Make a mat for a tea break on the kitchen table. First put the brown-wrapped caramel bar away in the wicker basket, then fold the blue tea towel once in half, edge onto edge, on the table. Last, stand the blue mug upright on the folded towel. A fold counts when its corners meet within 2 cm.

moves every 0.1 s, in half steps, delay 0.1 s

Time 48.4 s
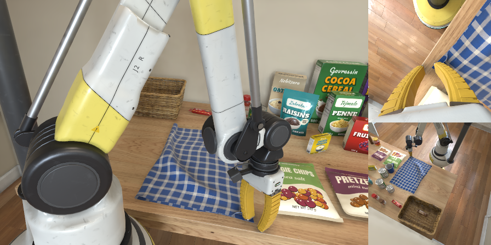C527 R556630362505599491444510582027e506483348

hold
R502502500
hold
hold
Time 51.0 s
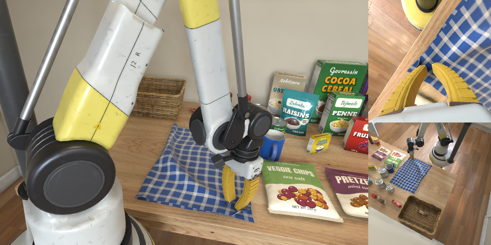C527 R545630376500600500439500579015e502482352

R522500474
R520500474
R520502474
R519502477
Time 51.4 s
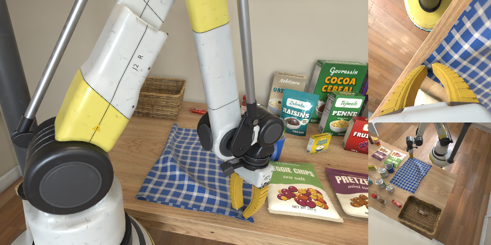C527 R550630371499600500439499579015e505482350

R513506486
R505508495
R500506500
R500504500498500498497
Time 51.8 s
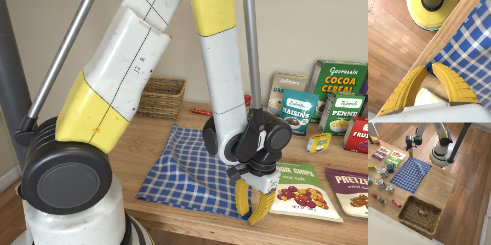C527 R553631368499600500439499579015e507483348

R500502498500500498496
R500502500500500500508
hold
R500502500
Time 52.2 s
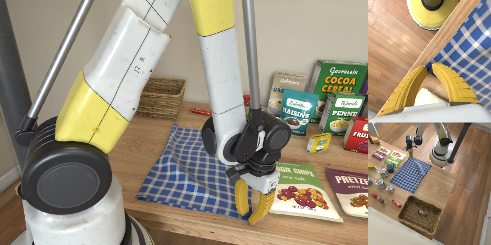C527 R552631368500600500439500579014e507483348

R500492500
R499478504
R499454516
R499436533
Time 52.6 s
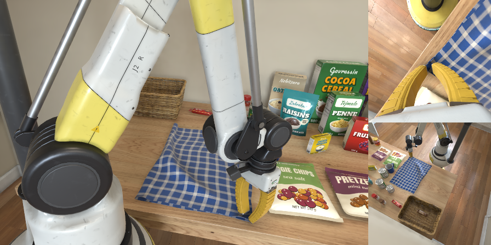C527 R553629368500600500439500579014e505482348

R499442541
R500470527
hold
hold
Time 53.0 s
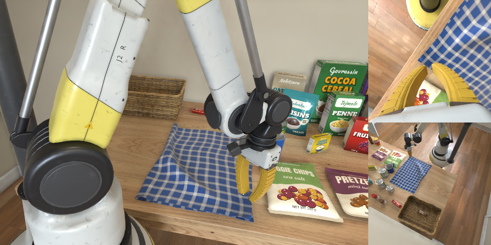C527 R552619374500600499439500579014e495477346

R507456514500500500500
R516416530500498500507
R519412543500492500500
R526436552500484500523
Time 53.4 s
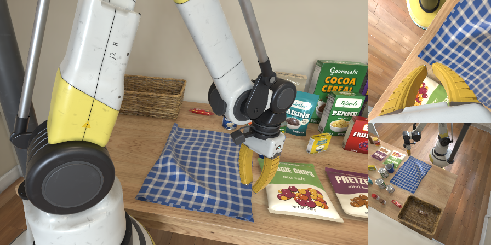C527 R554610377499600499438500579014e488474343

R533460564500472500500
R536480571502464498533
R539490574502462498500
R539490576502460498515
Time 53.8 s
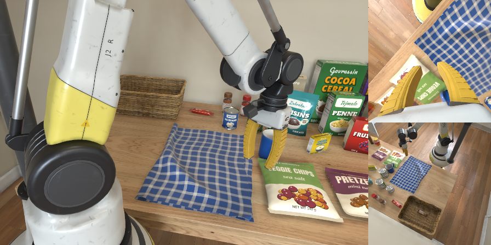C527 R560600390499600499425500566051e487474345

R538492573502460500500
R538492571502462500516
R539492576502462498500
R539490576502460498516
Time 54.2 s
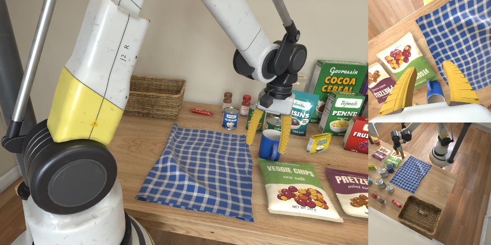C527 R569598406499600499409500542081e494478353

R538490573502460498500
R539494574502462498513
R537498575502464498500
R539504576500468500500
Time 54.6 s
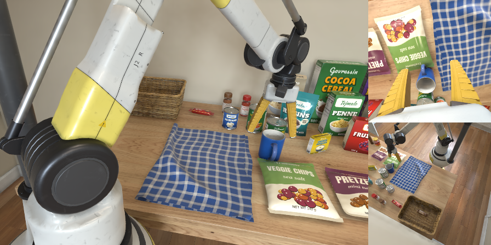C527 R577596422500600500401500514109e501484361

R542522581500480500500
R544536583
R528528553502500498500
hold
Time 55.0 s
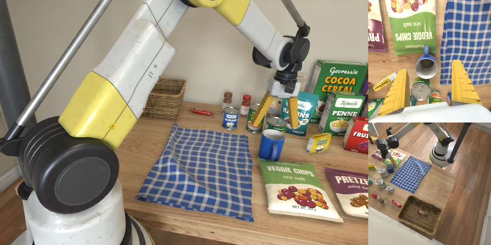C527 R586600439499600499400499498110e510495372

hold
hold
R502534498
R503566497
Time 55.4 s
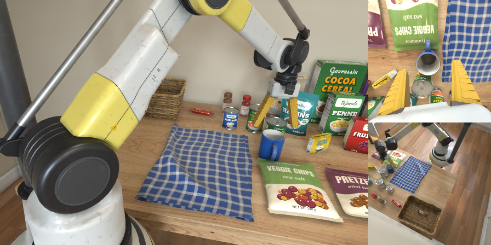C527 R587601441500600500400500499110e511497373

R504580499
R500574500
R498546500
R500516500
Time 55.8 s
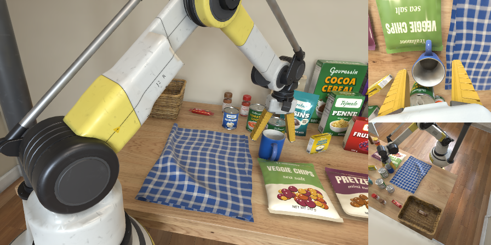C527 R587617440500600500400500499110e515503377

hold
hold
R500500500500500500460
R500498500500500500460
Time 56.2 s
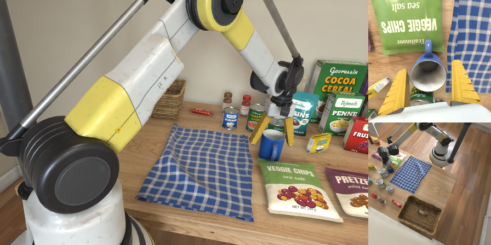C527 R587619440500600500400500499110e516504377

R500500500500500500460
R500500500
R500500500500500500468
hold
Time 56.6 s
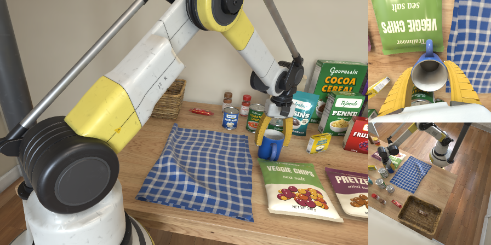C527 R587619440500600500400500499074e516504377

hold
hold
hold
hold
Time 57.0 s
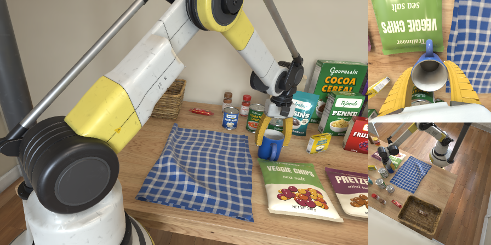C527 R587619440500600500400500499074e516504377

hold
R500462500
R498426500
R480420496
R462436494
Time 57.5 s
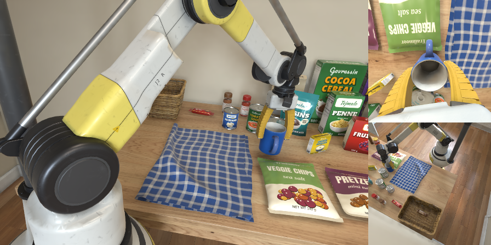C527 R587609440500600500400500499074e514501376

R432464492
R406484488
R393496485
R389498484
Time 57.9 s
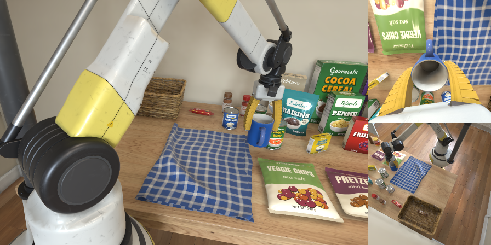C527 R571603438501600500400501499074e504490371

R391498485
R391498485
R389498484
R395502486
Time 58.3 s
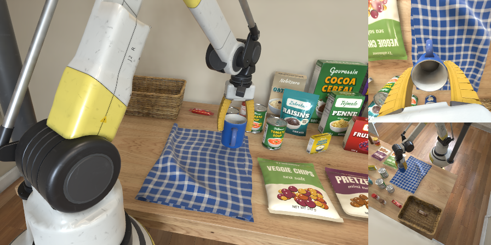C527 R548602435501600500400501499074e491482365

R417520488
R440540491
R472554496
R490560500
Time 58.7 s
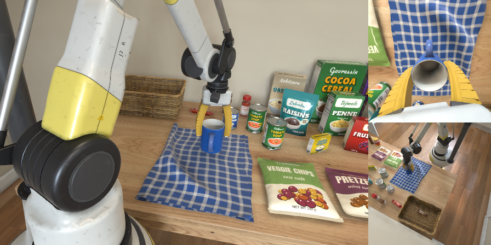C527 R532608433501600500400501499074e485479363

R498548502
R500532500
R500514498
hold
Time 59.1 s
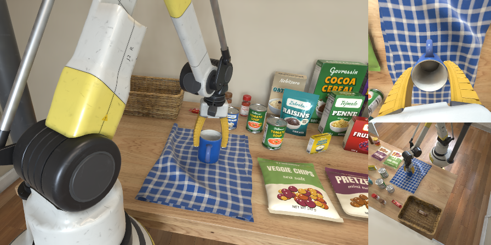C527 R531618433500600500400500499074e489483370

R500498500
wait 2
R500500500
R500504500500500500532
hold
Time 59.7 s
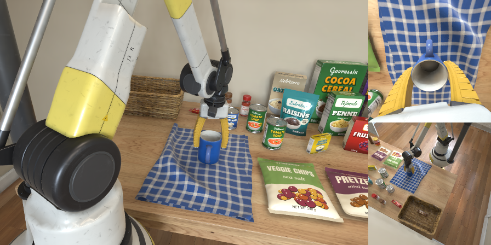C527 R531618433500600500400500499074e489483370

hold
hold
hold
hold
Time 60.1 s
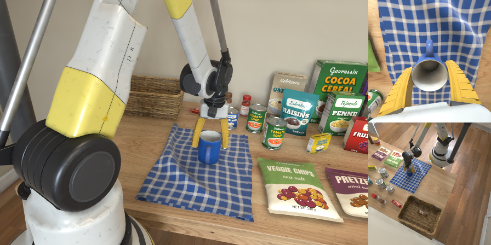C527 R531618433500600500400500499095e489483370

hold
hold
R500494500
R500460500
R500424500
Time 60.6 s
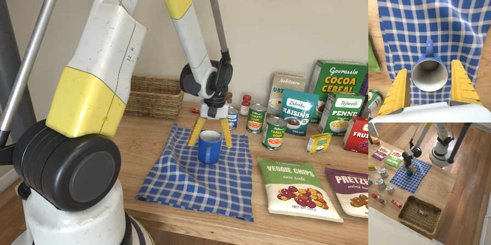C527 R531618433500600500400500499108e489483370

R498406498
R498406498
R492412488
R482412478
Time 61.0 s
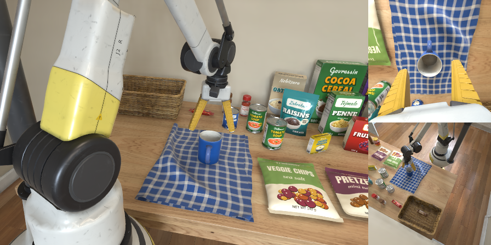C527 R531600433500600500400500499108e482477360

R473418464
R472430459
R480456471
hold
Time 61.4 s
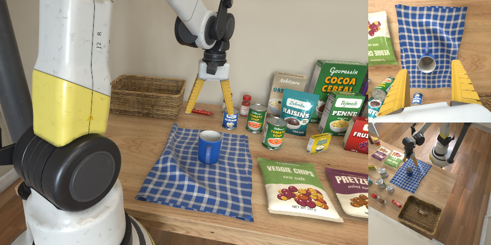C527 R526583426500600500400500499108e472471345

R500500500
hold
hold
hold
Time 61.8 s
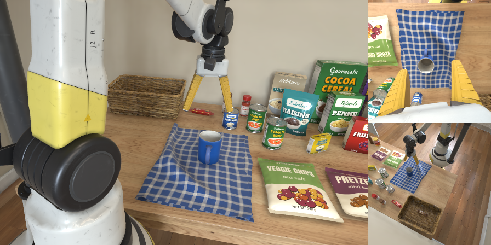C527 R525581425500600500400500499108e470471343

hold
hold
hold
hold
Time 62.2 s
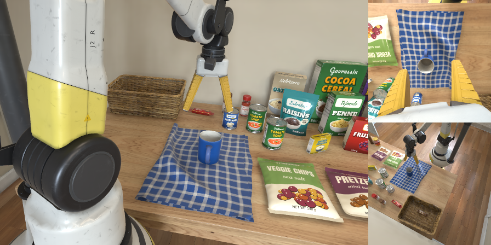C527 R525581425500600500400500499108e470471343

hold
hold
hold
hold
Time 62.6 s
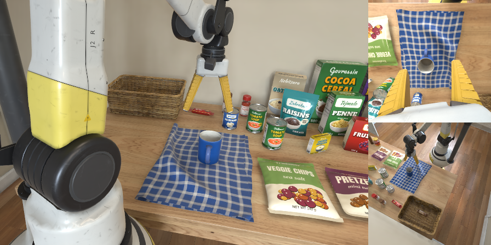C527 R525581425500600500400500499108e470471343

done
